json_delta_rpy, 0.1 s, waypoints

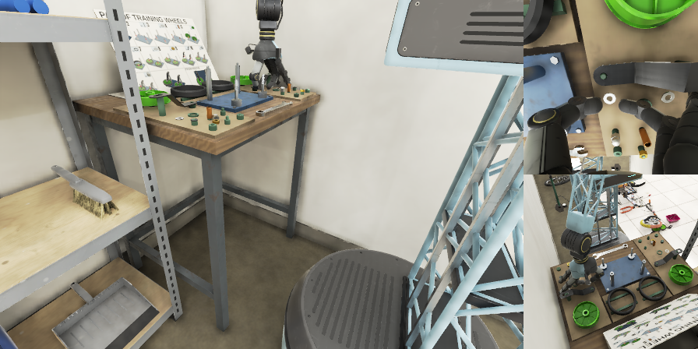R 638 -357 822, 0 0 -100, -20 -98 0, 25, tips 0 -25 158, 30 125 157, 0 23 160, -30 124 158. Base. Camera 146 586 1012, 40 -78 -49, -88 -48 3

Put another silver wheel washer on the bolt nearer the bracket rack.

{"arm": {"position": {"x": 0.1, "y": 0.8, "z": -7.3}, "rotation": {"roll": 0.2, "pitch": -0.2, "yaw": -0.6}, "thumb": {"thumb_x": 0.0, "thumb_y": -0.1, "thumb_z": 0.4}, "index": {"index_x": 0.0, "index_y": 0.0, "index_z": 0.3}, "middle": {"middle_x": 0.0, "middle_y": -0.3, "middle_z": -0.1}, "ring": {"ring_x": 0.0, "ring_y": 0.9, "ring_z": -0.6}}}
